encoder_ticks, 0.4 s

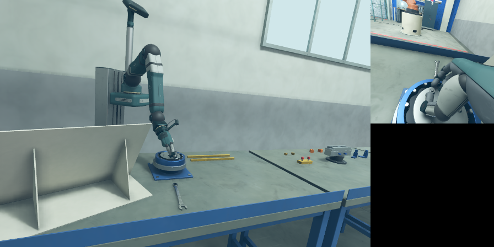R joints 47 60 103 -35 40, 507 -431 77, 51 2 -86, 20 -97 10, 7, tips 19 31 105, 18 63 107, 7 43 73. Torso joints 828. Base. Camera 679 -1280 404, -17 97 -18, 98 19 10
2583,2735,3225,1648,2504,7,19,31,105,18,63,107,7,43,73,828,0,0,2048

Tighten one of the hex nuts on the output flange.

2567,2716,3194,1730,2047,10,17,30,106,18,64,108,7,44,74,827,0,0,2048
